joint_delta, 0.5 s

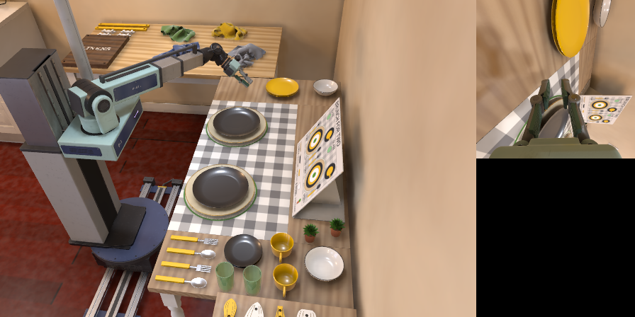R joints -55 83 109 115 -52 -70 -9, 609 513 82, 76 -20 -62, 61 -13 78, 20. Torso joints 599. Camera 855 -1214 1181, -13 72 -68, 99 14 -4

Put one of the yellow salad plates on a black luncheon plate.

R534519524524583605356500
